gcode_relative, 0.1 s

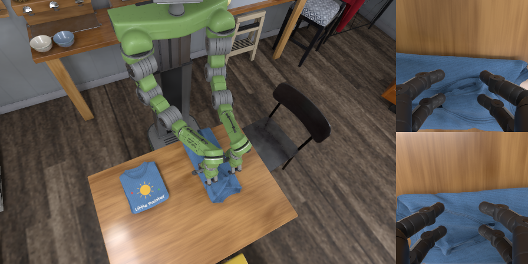R 562 -66 82, -2 -1 -100, -100 2 2, 45, tips 19 -31 146, 18 31 146, -18 31 147, -18 -30 147. L 563 71 84, -2 1 -100, 100 -3 -2, 46, tips 18 31 147, 18 -31 147, -18 -31 147, -18 30 146. Base. Camera 863 -344 1205, -43 27 -86, 44 90 6

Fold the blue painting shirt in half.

T1 G91 G1 X13.8 Y-0.8 Z-2.7 A0.0 B0.0 C0.0 S45.2
T2 G91 G1 X13.7 Y-0.4 Z-2.1 A0.0 B0.0 C0.0 S45.8
